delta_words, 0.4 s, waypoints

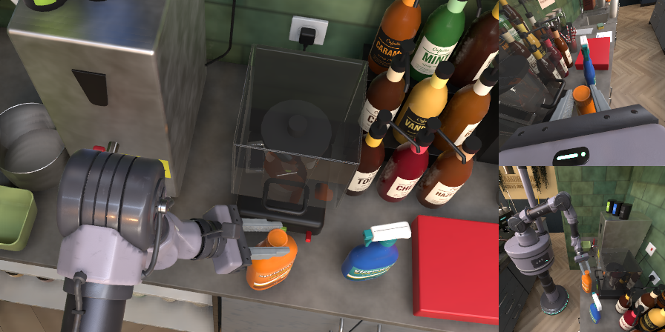R 97 1049 354, 79 58 21, 25 0 -97, 38. Camera 1303, 4 90 43, 100 -4 0

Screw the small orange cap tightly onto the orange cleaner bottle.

R right 29 down 6 near 15 cw 4 close 10
